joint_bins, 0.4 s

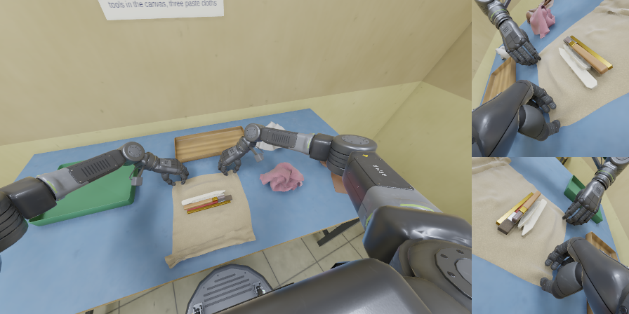R joints 70 35 -86 73 109 -55 -64, 509 -123 15, 1 1 -100, 3 100 1, 23, tips 15 27 124, 21 65 126, 4 65 125, -13 64 122, -28 67 109. L joints 77 32 -99 70 120 -50 -67, 516 107 15, -1 0 -100, -4 100 0, 22, tips 15 -28 124, 21 -64 126, 4 -65 125, -13 -66 121, -28 -68 109. Torso joints 311. Base. Camera 83 -22 601, 64 -19 -74, -27 -96 1

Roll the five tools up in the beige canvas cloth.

129 125 127 129 125 129 133 26 128 131 128 128 124 128 128 124 128 128 122 128 128 123 128 128 125 128 127 126 129 131 17 128 125 128 128 134 128 128 133 128 128 132 128 128 133 128 128 128 128 128
